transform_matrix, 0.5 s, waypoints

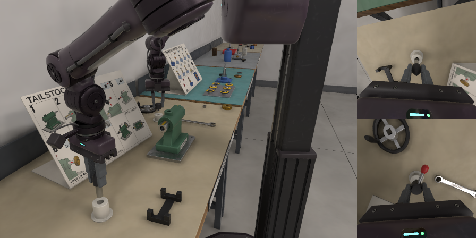R 387 -356 78, 0 0 -100, -99 -17 0, 30. L 447 292 112, 0 0 -100, 86 -51 0, 23. Base. Camera 212 817 494, 6 -92 -38, -100 -7 0
right matrix: 0.166 -0.986 -0.002 0.387 -0.986 -0.166 0.003 -0.356 -0.003 0.002 -1.000 0.078; gripper: 0.030
left matrix: 0.511 0.860 -0.001 0.447 0.860 -0.511 -0.003 0.292 -0.003 0.001 -1.000 0.112; gripper: 0.023
base: 0.000 0.000 0.000

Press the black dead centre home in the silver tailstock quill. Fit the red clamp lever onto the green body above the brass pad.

right matrix: 0.166 -0.986 -0.002 0.387 -0.986 -0.166 0.002 -0.351 -0.002 0.001 -1.000 0.087; gripper: 0.000
left matrix: 0.515 0.857 0.000 0.447 0.857 -0.514 -0.033 0.290 -0.028 0.017 -0.999 0.116; gripper: 0.000
